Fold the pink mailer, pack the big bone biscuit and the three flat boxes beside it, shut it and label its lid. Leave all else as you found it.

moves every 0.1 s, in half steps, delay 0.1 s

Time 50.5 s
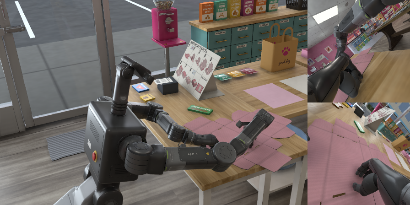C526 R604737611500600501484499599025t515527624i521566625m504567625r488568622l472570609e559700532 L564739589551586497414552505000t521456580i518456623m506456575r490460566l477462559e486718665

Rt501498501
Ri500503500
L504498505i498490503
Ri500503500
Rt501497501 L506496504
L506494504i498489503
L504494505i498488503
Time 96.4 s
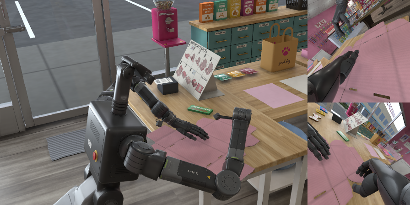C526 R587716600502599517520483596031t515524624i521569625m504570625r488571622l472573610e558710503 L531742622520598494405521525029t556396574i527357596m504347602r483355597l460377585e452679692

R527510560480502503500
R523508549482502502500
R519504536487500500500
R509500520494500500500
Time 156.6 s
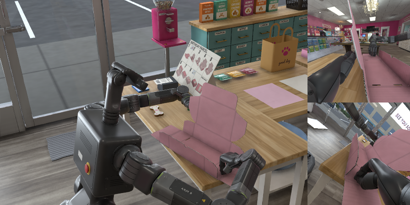C526 R566738556487596526455471584000t513548622i521549625m504551624r488551621l472553609e549706459 L540726642489568428421538548029t554395574i527357597m504346602r483359603l460377585e457705665

L463484473496506514500t503501500r500496495
L464486474501504508500
L464492476508504504500t503501500
L468494479511504501500t503501500r500501500
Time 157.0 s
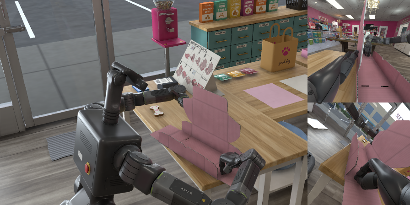C526 R566738557487596526455471584000t513548622i521549625m504551624r488551621l472553609e549706459 L532723636480566428419531550029t555396574i527357597m504346602r483358601l460377585e450703668

L469496479512506498500t503501500r500497496
L471498478514506497500t503501500
L471502478516506497500t504502500e472484512
L472506480515504495500t504502500
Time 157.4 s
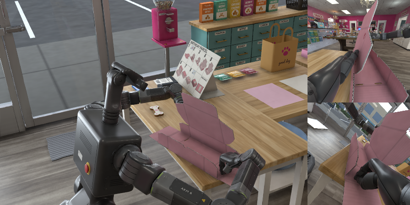C526 R566738557487596526455471584000t513548622i521549625m504551624r488551621l472553609e549706459 L526723632479573435421527556029t556396574i527357597m504346602r483358602l460377585e444702670

L475508483516504492500t503501500
L478510484516504490500t502501500
L481510488515504488500
L483510489515502488500t500501500
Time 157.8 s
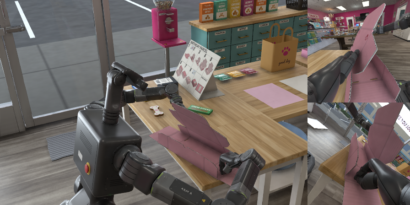C526 R566738557487596526455471584000t513548622i521549625m504551624r488551621l472553609e549706459 L521725629481581444424524560030t557397574i527357597m504346602r483358601l460377585e438700672

L487510492514502491500t501501501
L489508493510504492500
L494506496507502495500t499500501
L497502497t500501501
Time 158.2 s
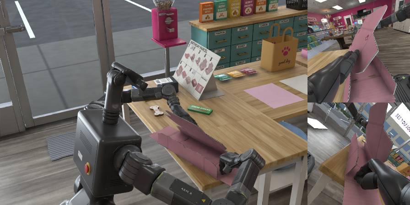C526 R566738557487596526455471584000t513548622i521549625m504551624r488551621l472553609e549706459 L519727627485586451427524564030t557396574i527357597m504346602r483358601l460377585e434699673

hold
Lt503501501
Lt504502501r500501500
Lt503501501r499497496
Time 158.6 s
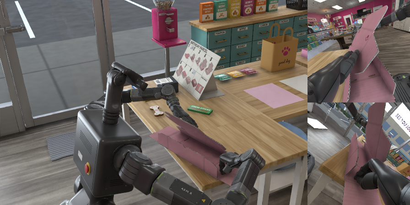C526 R566738557487596526455471584000t513548622i521549625m504551624r488551621l472553609e549706459 L519728627486586452427523564030t557397574i527357597m504346602r483358601l460377585e433699673

Lt499500501
Lt499500501
Lt498500501
Lt498500501
Lr500497496
L503502501
Lt499500500
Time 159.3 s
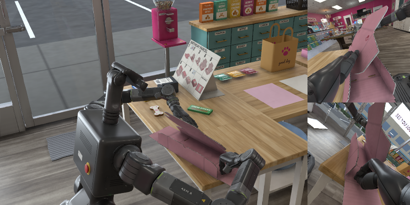C526 R566738557487596526455471584000t513548622i521549625m504551624r488551621l472553609e549706459 L519728627486586452427523564030t555396575i527357597m504346602r483358601l460377585e433699673

hold
Lt498499500
hold
hold
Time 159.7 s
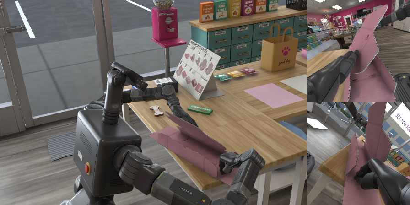C526 R566738557487596526455471584000t513548622i521549625m504551624r488551621l472553609e549706459 L519728627486586452427523564029t554396574i527357597m504346602r483358601l460377585e434699673

L490502497502498499500t501501500
L481504494503498497500
L483502493t503501501
L494500496502500499500t501500501
